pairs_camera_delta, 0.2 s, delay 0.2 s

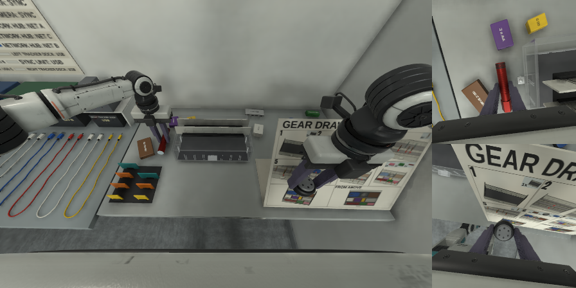R 234 103 380, 0 62 79, 100 0 0, 56. L -230 -21 635, 0 62 78, 100 0 0, 25. Base. Head 0 52. Camera 519, 0 -62 -79

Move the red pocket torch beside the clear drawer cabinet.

R: position x=+0 y=+0 z=+0 rotation rx=+0.1 ry=+0.0 rz=+0.1 grip=-7 | L: position x=+0 y=+8 z=+10 rotation rx=+0.1 ry=+0.0 rz=-0.1 grip=-7 | base forward=+0 left=+0 turn_left=+0.0 | head pan=+0.1 tilt=+0.0
